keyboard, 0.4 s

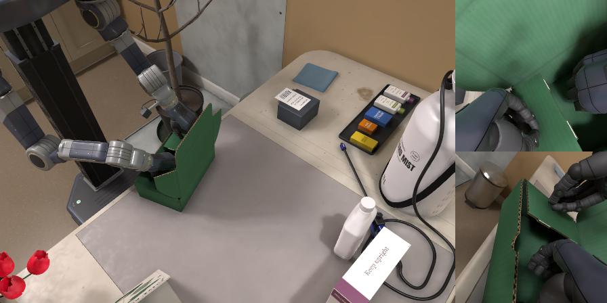R -255 951 693, 12 99 -12, 75 -1 66, 48, tips 15 15 124, 21 78 124, 4 78 125, -13 78 121, -27 80 109. L -208 878 809, -19 98 8, -92 -21 34, 0, tips 17 -44 120, 21 -56 122, 4 -59 123, -13 -65 122, -28 -68 110. Base. Camera 1719, -5 76 64, 100 6 0

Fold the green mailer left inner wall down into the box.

R> z3 thumb 1 1 1 L> d4 r1 w3 i2 e15 j3 z25 thumb -1 8 3 index 0 -9 3 middle 0 -6 2
